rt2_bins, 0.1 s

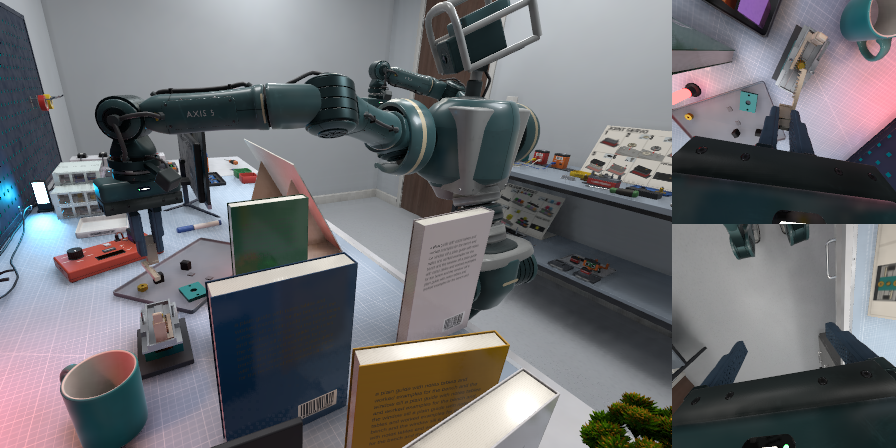R 416 15 289, 0 0 -100, 0 100 0, 110. L 2 775 171, 1 0 -100, -24 97 0, 15. Base. Camera -589 766 432, 79 -48 -38, -50 -86 5

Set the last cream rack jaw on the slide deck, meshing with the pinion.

0 128 128 128 128 128 128 0 125 129 119 128 129 110 255 128 128 128
